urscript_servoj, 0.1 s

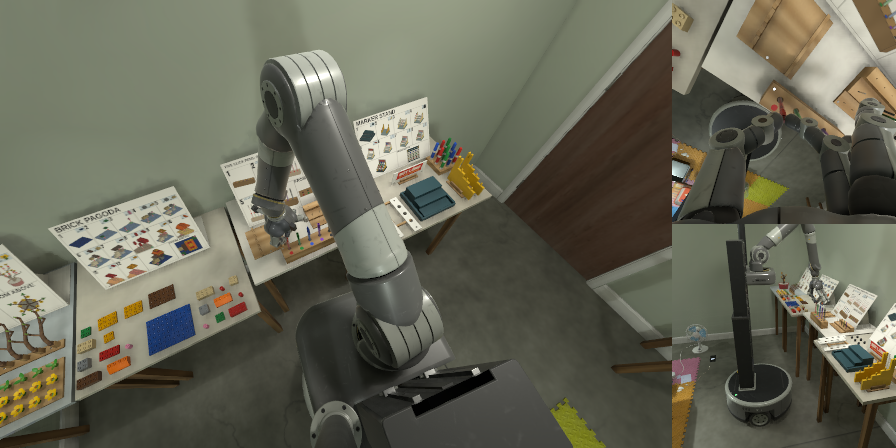R joints -10 44 12 118 -45 20 99, 519 150 946, 10 -2 -99, 67 -74 8, 1, tips 0 -13 176, 30 105 172, 0 11 178, -30 99 175. Torso joints 941. Base. Head -20 58. Camera 5 133 1796, 50 -18 -85, -34 -94 0
servoj([-0.1668, 0.7707, 0.2023, 2.0584, -0.7822, 0.3419, 1.7236])
rq_move(254)
set_thumb([0.000, -0.013, 0.176])
set_index([0.030, 0.105, 0.172])
set_middle([0.000, 0.011, 0.178])
set_ring([-0.030, 0.099, 0.175])
set_torso([0.941])
set_base([0.000, 0.000, 0.0000])
set_head([-0.3474, 1.0128])

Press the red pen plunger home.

servoj([-0.1655, 0.7688, 0.2040, 2.0588, -0.7815, 0.3442, 1.7217])
rq_move(255)
set_thumb([0.000, -0.008, 0.173])
set_index([0.030, 0.107, 0.170])
set_middle([0.000, 0.002, 0.174])
set_ring([-0.030, 0.096, 0.176])
